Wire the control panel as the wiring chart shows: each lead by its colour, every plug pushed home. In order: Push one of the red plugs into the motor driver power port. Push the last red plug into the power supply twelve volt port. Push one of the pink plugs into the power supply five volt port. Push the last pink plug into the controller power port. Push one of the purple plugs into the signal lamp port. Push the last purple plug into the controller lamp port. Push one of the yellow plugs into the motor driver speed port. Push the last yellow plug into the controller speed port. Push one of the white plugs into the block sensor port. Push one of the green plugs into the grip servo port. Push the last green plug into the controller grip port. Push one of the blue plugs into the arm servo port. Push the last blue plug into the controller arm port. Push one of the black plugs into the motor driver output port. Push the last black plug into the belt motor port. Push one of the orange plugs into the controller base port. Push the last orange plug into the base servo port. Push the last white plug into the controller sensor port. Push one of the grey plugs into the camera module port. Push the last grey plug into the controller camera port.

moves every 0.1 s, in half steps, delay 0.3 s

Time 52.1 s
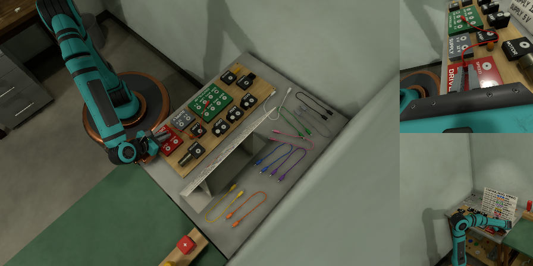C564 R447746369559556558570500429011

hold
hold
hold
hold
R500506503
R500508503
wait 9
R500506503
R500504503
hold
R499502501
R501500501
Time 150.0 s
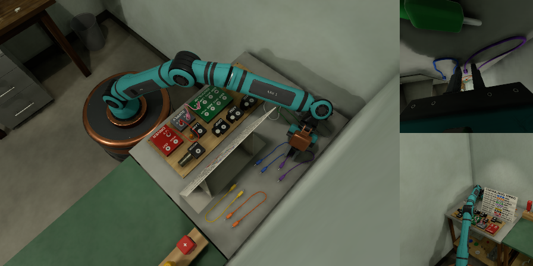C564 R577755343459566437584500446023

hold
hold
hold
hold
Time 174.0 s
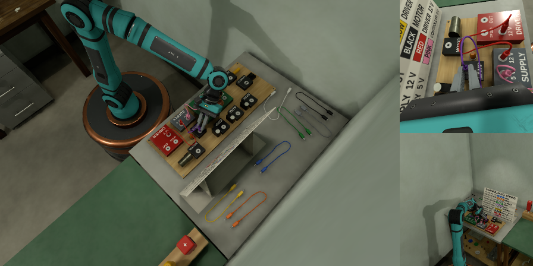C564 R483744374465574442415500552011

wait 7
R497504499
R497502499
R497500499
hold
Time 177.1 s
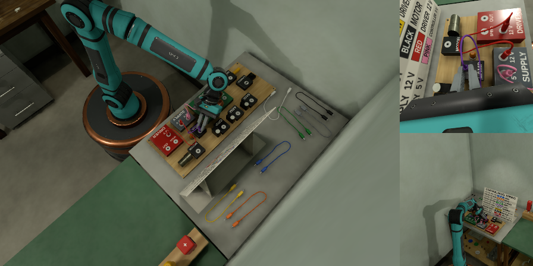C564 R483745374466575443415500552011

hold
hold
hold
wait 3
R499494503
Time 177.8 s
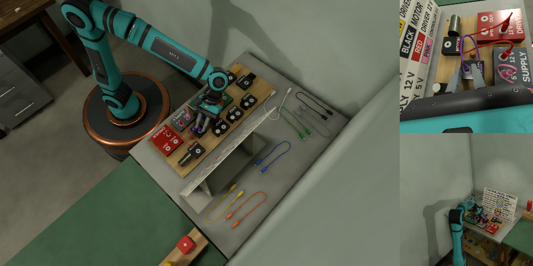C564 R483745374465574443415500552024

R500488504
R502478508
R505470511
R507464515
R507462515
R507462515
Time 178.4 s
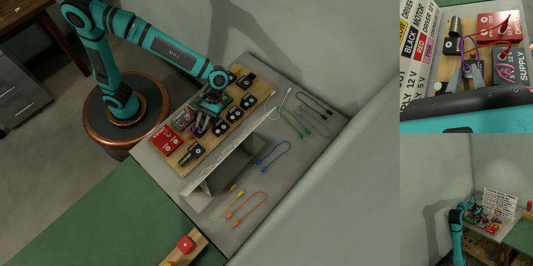C564 R483744375465574443415500552024

R506466513
R505474511
R502480511
hold
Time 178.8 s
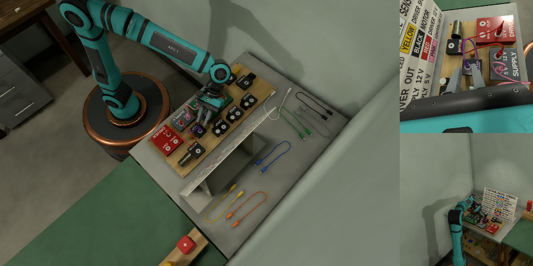C564 R485737377465574443415500552024

hold
hold
R499498503503500498500
R500496504506500499500
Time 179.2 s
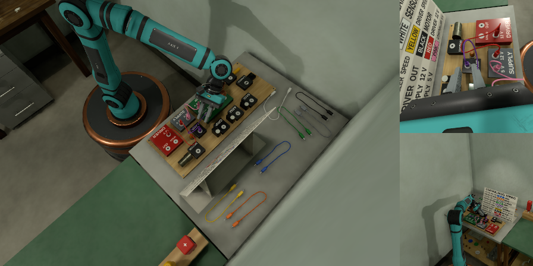C564 R486734379465574443415500552024

R501496509512502497500
R502498515518502499500
R505498520526504496500
R509496525529504494500
R511494529534504491500
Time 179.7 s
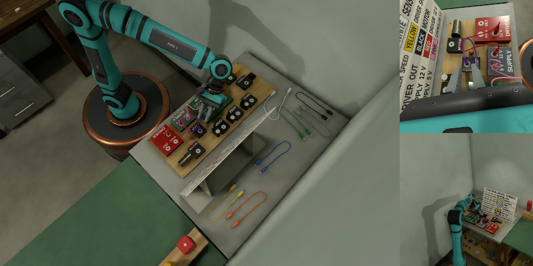C564 R486734380466577447415498553024

R509494532534504490500
R510492531536504489500
R510494531535504488500
R512494530535504487500
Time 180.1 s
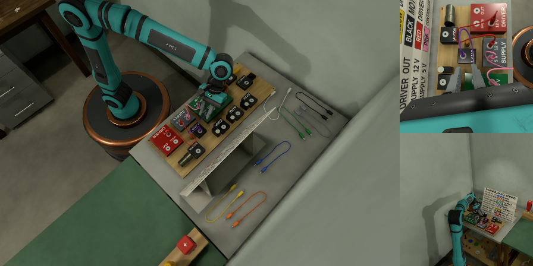C564 R488734384467586461416492553024

R512492530534504486500
R512492530534504483500
R512492530533504481500
R512492530533504482500
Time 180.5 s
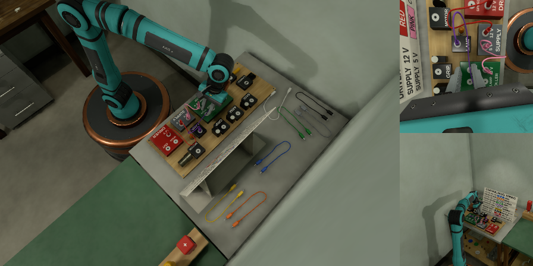C564 R490733390473594481416487553024

R512492530531504481500
R511494529530506479500
R511496529529506478500
R511500529530506477500
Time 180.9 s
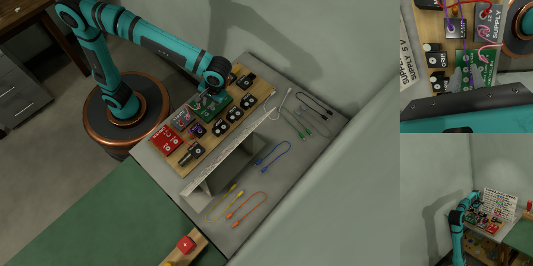C564 R493732396484599505416484552024

R511504529529506475500
R510506527527506476500
R510506527526506474500
R510508527525508472500
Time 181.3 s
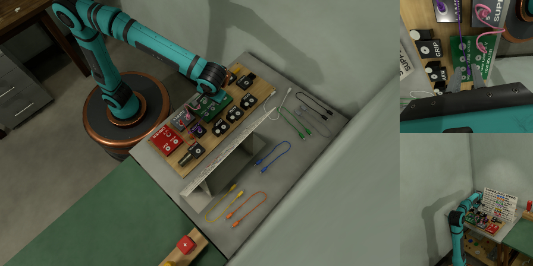C564 R496732401498597523416486552024

R510508527525508472500
R509508525522508472500
R511506524520508473500
R509504521518508476500
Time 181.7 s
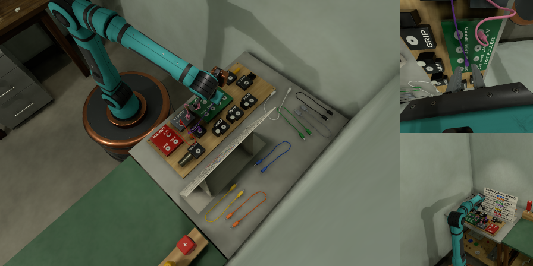C564 R498733405513592537416490553024

R506502516514508481500
R504502512510506486500
R501500509506504491500
R499498506504502495500
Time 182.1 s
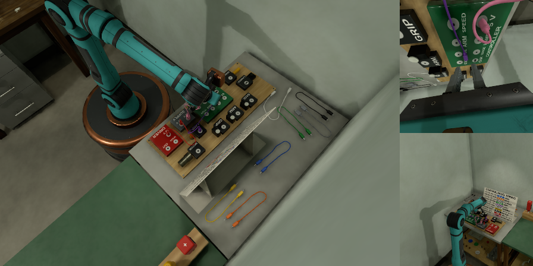C564 R500735410531582548418497557024

hold
hold
hold
R498504501
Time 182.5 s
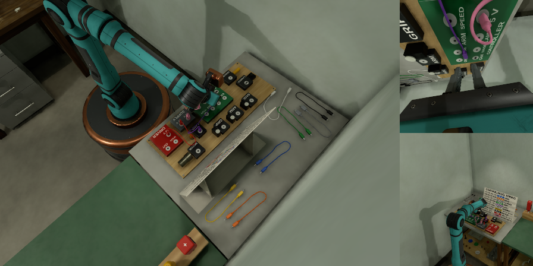C564 R501736411536578551419499559024

R501510504
R503524508499500498500
R504532512
R504538512
R505534511
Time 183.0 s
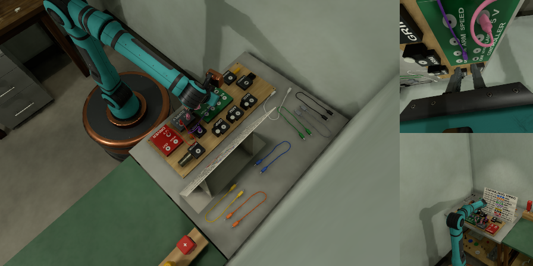C564 R501737412537578551419499559024

R503528508
R502522506
R500512503
R500506503
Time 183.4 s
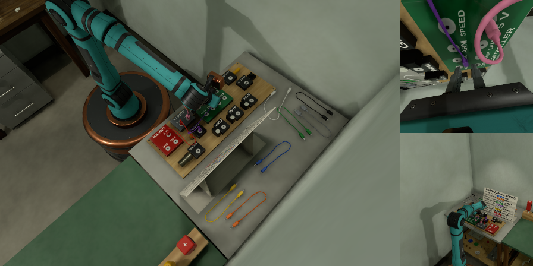C564 R502743413537578550419500559024

R498502501
hold
hold
R498496501500500500476
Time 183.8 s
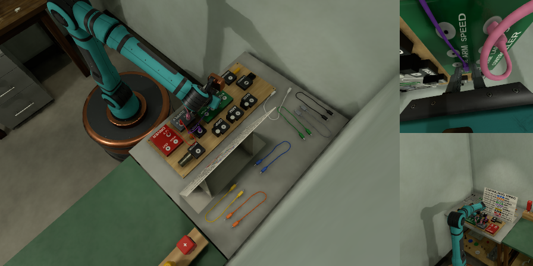C564 R503747414537578550419500559024

hold
hold
hold
hold
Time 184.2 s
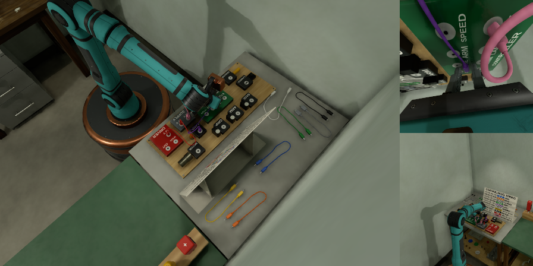C564 R503747414537578550419500559014

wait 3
R497496500
R497494500
R497488500
R497484502
R497480502
R498476501
R497474500
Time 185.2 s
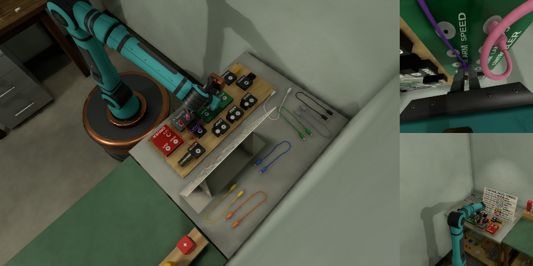C564 R503747414537578550419500559011

R497472500
R496474501
R496474501497498502500
R493472500492496503500
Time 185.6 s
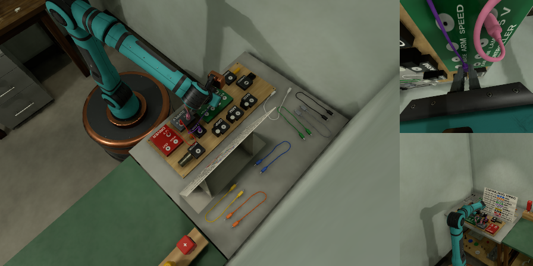C564 R503743414537578550419500559011

R488470501488492507500
R481470501483490510500
R476470504478486513500
R472466505473484513500
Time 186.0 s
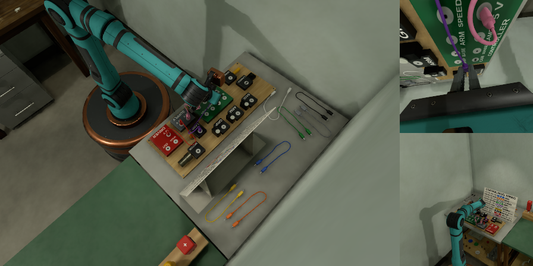C564 R502739414535580549419500558011

R472464504471482514500
R470466504469482514500
R471466502469482515500
R470464502468482512500
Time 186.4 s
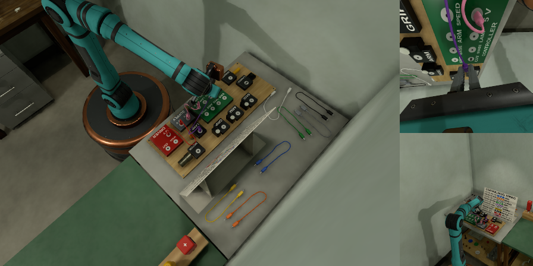C564 R499733415526588541414502551011

R470464501468482511500
R470464502467482510500
R471464503469482508500
R471468502469482509500
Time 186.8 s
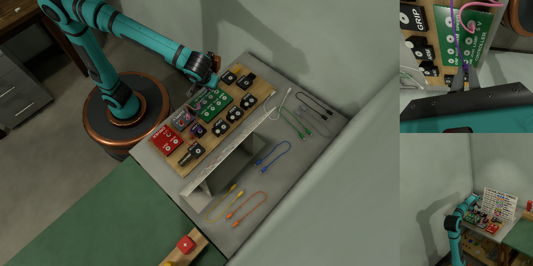C564 R494727415514596525409503541011

R469474502468480507500
R466484504468480506500
R462490506468480504500
R460498505468480505500
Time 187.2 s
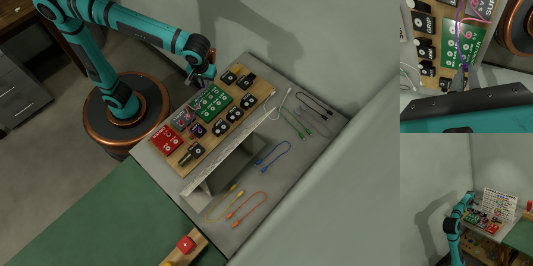C564 R489721416507600506404505529011

R458500504468480504500
R459504507468480503500
R458504505468480502500
R464506505468478501500
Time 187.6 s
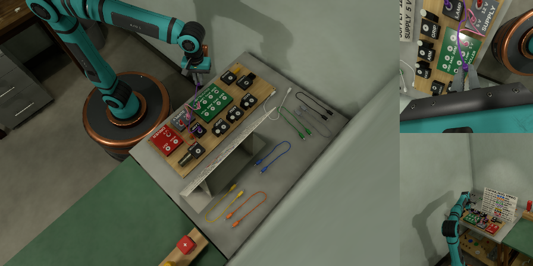C564 R483719416504599487401506516011

R470508504468478500500
R482510500470478498500
R492512498470478497500
R506516494470476498500
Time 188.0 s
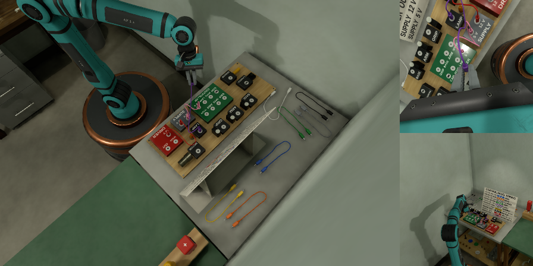C564 R476721417505594468400506501011

R515520491470476497500
R523520491470476496500
R525522488471476494500
R527522490470474495500
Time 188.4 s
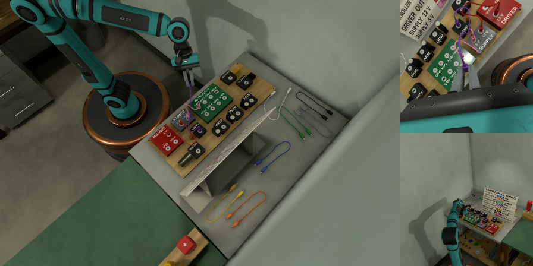C564 R474723417512586451401506486011

R526522488472474495500
R526522491475476494500
R526520493479478494500
R525522493482482497500
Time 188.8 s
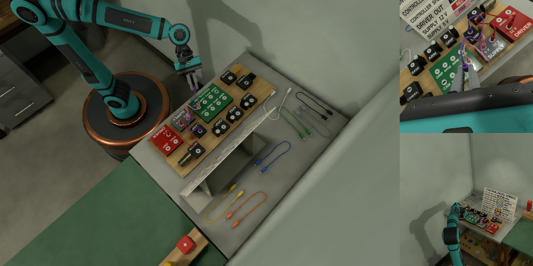C564 R478727415521577440404504472011

R523522493486488498500
R519522494492492498500
R515522496496496498500
R508520497
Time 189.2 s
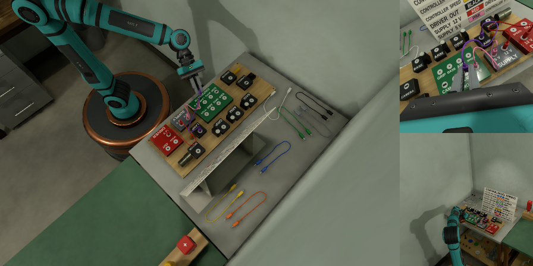C564 R484732413533566432410501457011

R505518498
R503514499
R500510500
R497506501
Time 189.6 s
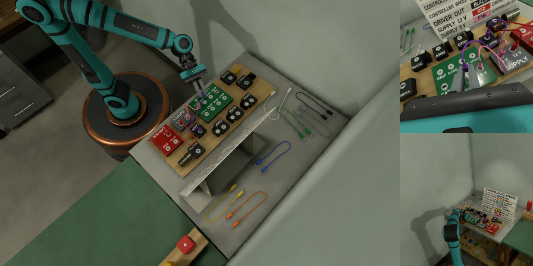C564 R487737412536563431412500453011

hold
hold
hold
hold
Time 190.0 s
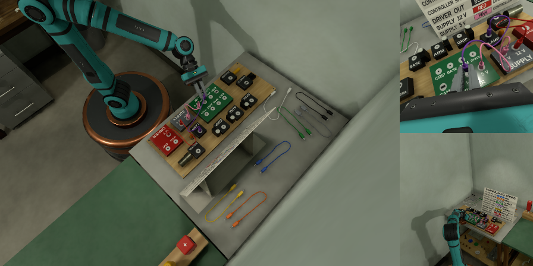C564 R488739412536563431412500453011

R497502501
R497508501
R499512502
R499512502
R497510501
R497506501
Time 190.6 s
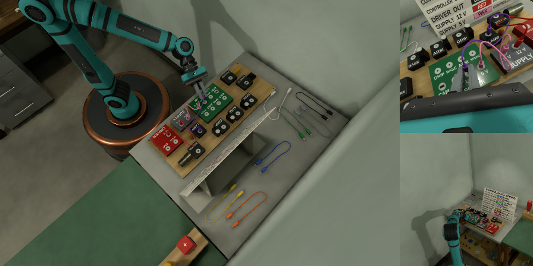C564 R487740412536563431412500453011

R497504501
R497504501
R497504501
R497504501
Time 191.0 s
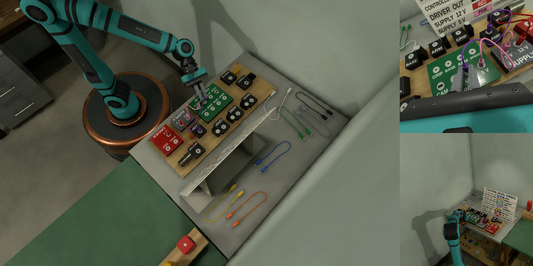C564 R488742412536563431412500453011

hold
hold
hold
hold
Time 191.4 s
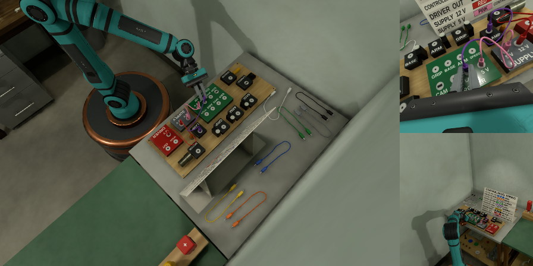C564 R488743412537562431412500453011

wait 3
R497500501
R497502501
R497504501
R497506501
R497506501
R497506501
R497504501
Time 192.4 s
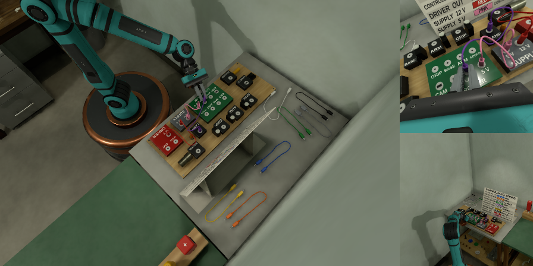C564 R488744412537562431412500453011

R497506501
R497508501
R497508501
R497508501
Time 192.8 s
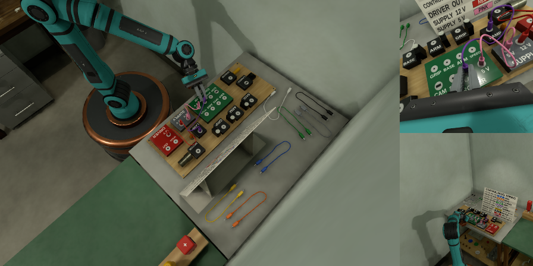C564 R488745412537562431412500453011

R497510501
R497510501
hold
R497506501
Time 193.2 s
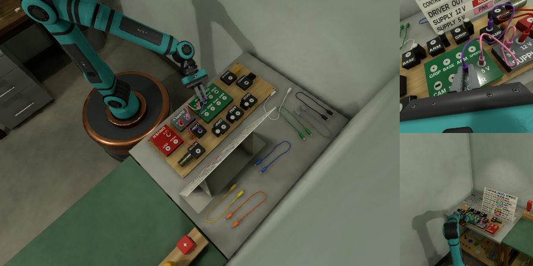C564 R488745412537562431412500453011

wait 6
R497504501
R497502501
R497500501
R497498501
hold
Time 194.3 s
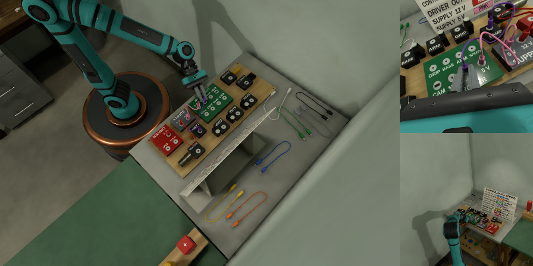C564 R488746412537562430412500453011

hold
hold
hold
hold
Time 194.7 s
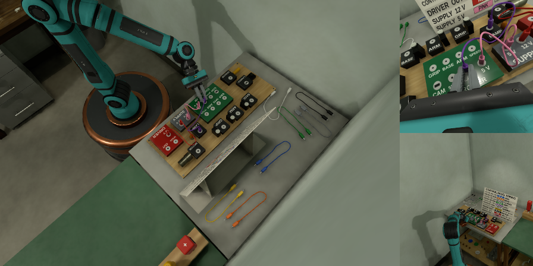C564 R488746412536562431412500453011

hold
hold
hold
R497496501
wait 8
R500498500500500500514
R500498500500500500509
hold
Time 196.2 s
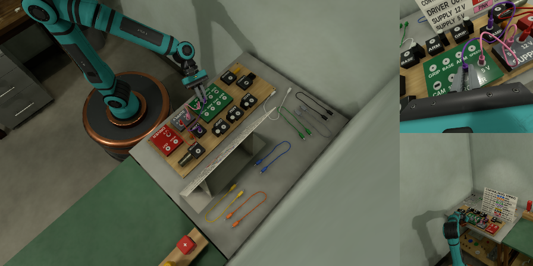C564 R488746411536563431412500453011

R497498501
hold
hold
R496492503
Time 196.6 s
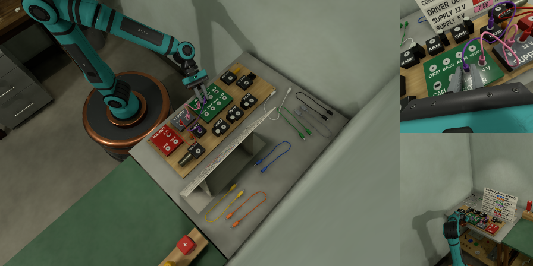C564 R488746411536563431412500453020

R495488504
R493478510
R491472513
R490466515
R489466517
R490466515
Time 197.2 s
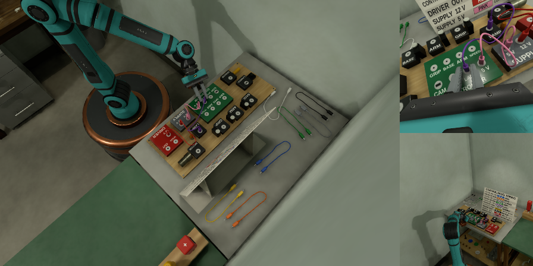C564 R487745412536563431412500453020

R490468515
R492474511
R495480509
R497488505
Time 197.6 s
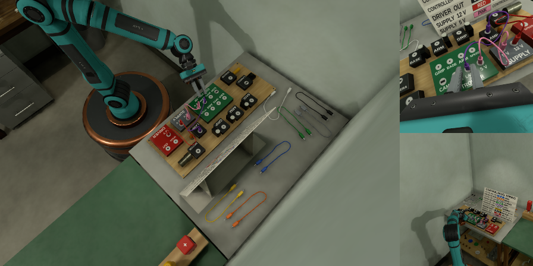C564 R486739415536563431412500453020

hold
hold
hold
R496492500
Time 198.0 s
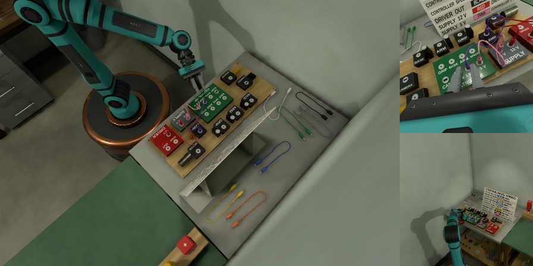C564 R485735417536563431412500453020

R494486499
R490474497500502500500
R488466498503504499500
R483456498504508500500
R478450495509512500500
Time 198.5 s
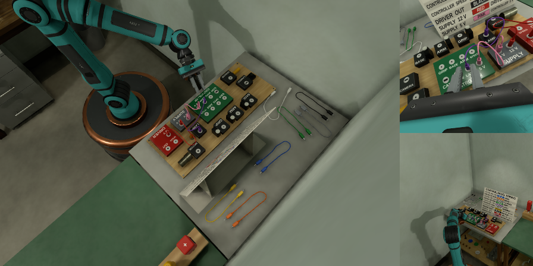C564 R485734417536563431412500453020

R472446488511518501500
R467450482515522501503
R461458470517528501500
R455466461519530501496
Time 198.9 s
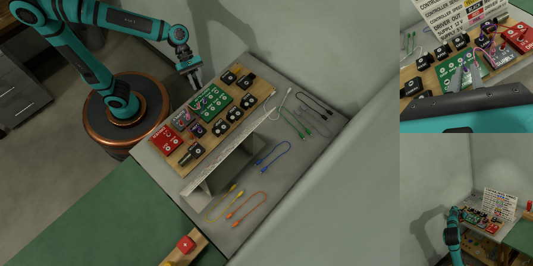C564 R482726416532565432409501458020

R450474449521532501500
R446480443520532502500
R443484437520532501500
R443486435520530500500
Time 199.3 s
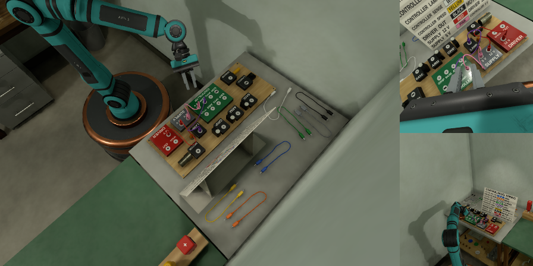C564 R475719410521573435403505475017

R444486434520530499500
R443486435522530498500
R444486436522532497503
R445486435522530496500
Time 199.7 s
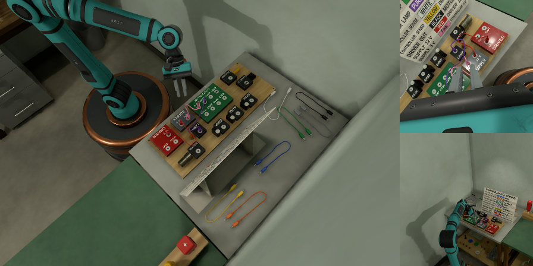C564 R466717400510581442401506492017

R445488436520530497495
R445486434520530496494
R446486436521530494500
R449486436521530493500
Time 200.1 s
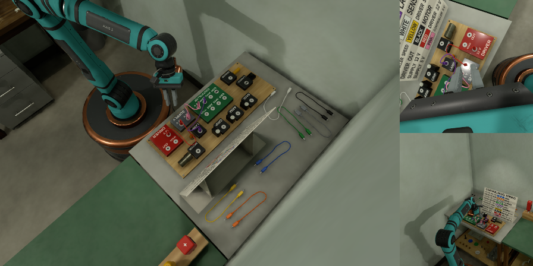C564 R456715388501588453401508512020

R451490435521530494500
R454496433521530493500
R460502430522528491500
R463506429522528490503
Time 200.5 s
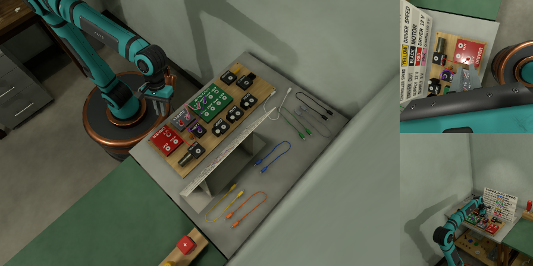C564 R446713376497594466406509532014

R469510426521528489500
R472514426519528489495
R473514425519528488500
R474514425520528486500
